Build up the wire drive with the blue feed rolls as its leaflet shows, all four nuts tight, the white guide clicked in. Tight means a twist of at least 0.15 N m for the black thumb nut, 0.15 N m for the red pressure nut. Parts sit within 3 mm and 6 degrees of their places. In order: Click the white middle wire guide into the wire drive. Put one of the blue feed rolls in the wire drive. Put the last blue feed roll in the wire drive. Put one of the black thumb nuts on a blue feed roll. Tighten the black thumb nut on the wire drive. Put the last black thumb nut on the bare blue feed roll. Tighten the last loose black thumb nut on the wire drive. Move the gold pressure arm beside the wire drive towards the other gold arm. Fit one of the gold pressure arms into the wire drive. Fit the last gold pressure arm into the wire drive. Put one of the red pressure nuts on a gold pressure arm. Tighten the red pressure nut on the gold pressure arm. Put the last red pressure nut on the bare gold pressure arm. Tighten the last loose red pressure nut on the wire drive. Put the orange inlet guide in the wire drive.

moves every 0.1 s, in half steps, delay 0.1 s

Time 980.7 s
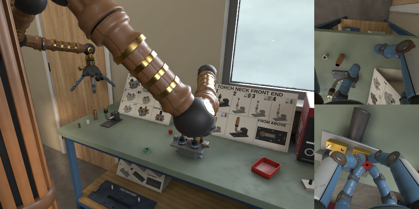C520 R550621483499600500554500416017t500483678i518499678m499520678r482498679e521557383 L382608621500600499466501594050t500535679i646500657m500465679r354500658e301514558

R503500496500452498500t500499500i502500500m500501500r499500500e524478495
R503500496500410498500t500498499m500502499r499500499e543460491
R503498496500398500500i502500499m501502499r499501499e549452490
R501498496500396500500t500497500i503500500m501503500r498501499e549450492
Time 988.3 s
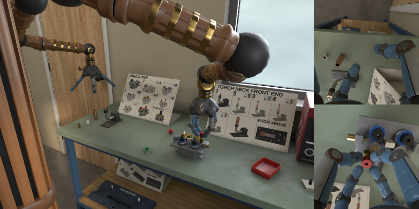C520 R550621483500600500452500587029t500476679i524500679m500524678r476500679e551517384 L382608621500600499466501594050t500535679i646500657m500465679r354500658e301514558

R498496498500404500500e514466519
R499498496500404500500e512468519
R501498496500404502500e510468519
R501498496500404500500e510468520
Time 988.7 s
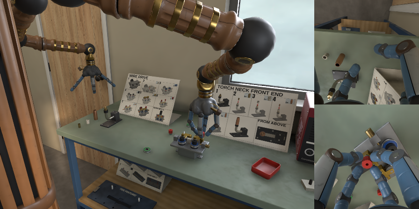C520 R550621483500600499405500531029t500476679i524500679m500524678r476500679e554509387 L382608621500600499466501594050t500535679i646500657m500465679r354500658e301514558

R498498498500404500500e508470520
R500498498500404500500t500501500i499500500r501500500e508472518
R500498498500420500500t500505500i494500500m500496501r505500500e507478516
R498498498502448502500t500505500e504488511
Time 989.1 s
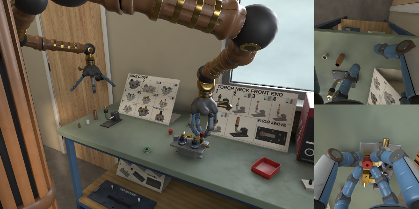C520 R551621483501600499408500460028t500477679i524500679m500524679r476500679e556502390 L382608621500600499466501594050t500535679i646500657m500465679r354500658e301514558

R500498498502474500500t500505500i494500500m500495500r506500500e501494506
R501500496500492500500t500505500i499500499m500498499r506500500
Rt500505500r501500500
Rt500502499i495500498m500496498r504500498
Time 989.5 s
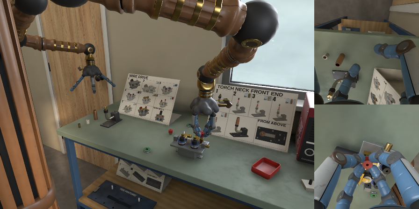C520 R550621483500600500417500444020t500483680i520500680m500522680r481500680e556500392 L382608621500600499466501594050t500535679i646500657m500465679r354500658e301514558

Rt500508494i483500492m500484492r515500491
R499500496500526500500t500515490i474500485m500474485r525500484
R499498496500564500500t500516490i473500484m500473484r526500484
R498498498500588500500t500514492i477500486m500477487r523501486e492528490
